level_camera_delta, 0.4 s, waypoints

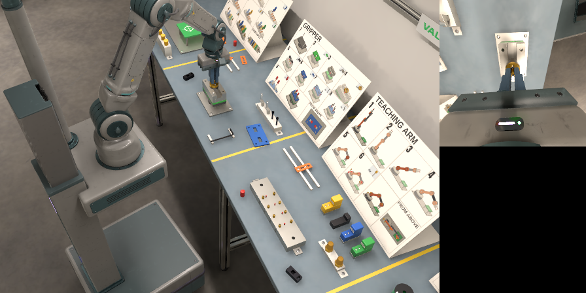R -21 1043 1300, 0 100 1, -90 1 -43, 7. Base. Camera 1160, 0 74 67, 100 0 0

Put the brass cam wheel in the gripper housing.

R500510499500500500493 B500500500
